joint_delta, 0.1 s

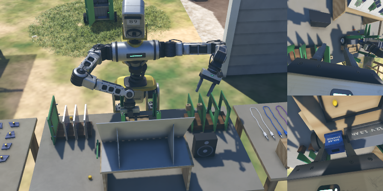R joints 93 25 -112 111 -116 69 -86, 437 -60 94, 35 1 -94, -1 100 0, 50. L joints 115 78 -95 98 -66 83 13, 446 341 328, 28 -41 -87, -23 -91 35, 57. Torso joints 481. Base. Camera 1763 -106 1334, -79 7 -61, 9 100 0

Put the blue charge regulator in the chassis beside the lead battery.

R497501500497502496497515 L500500500498500500499500 B500500500
